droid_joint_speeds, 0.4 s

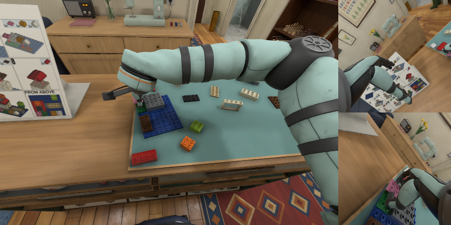R joints 119 40 -83 101 -141 90 -123, 572 36 28, -1 0 -100, 99 16 -1, 13, tips 14 21 90, 15 58 91, 5 37 56. L joints 132 84 -55 96 145 -136 94, 503 278 332, 0 0 -100, -100 0 0, 81, tips 13 10 103, 18 -89 104, 3 -90 105. Torso joints 105. Base. Head -9 32. Camera 252 -12 345, 62 -13 -77, -14 -99 5

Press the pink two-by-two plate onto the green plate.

[0.00, -0.01, 0.01, -0.07, 0.10, 0.01, -0.07, 0.89, 0.000, 0.000, 0.000, 0.000, 0.000, 0.000, 0.000, 0.000, 0.000, 0.00, 0.00, 0.00, 0.00, 0.00, 0.00, 0.00, 0.00, 0.000, 0.000, 0.000, 0.000, 0.000, 0.000, 0.000, 0.000, 0.000, 0.000, 0.000, 0.000, 0.000, 0.00, 0.00]
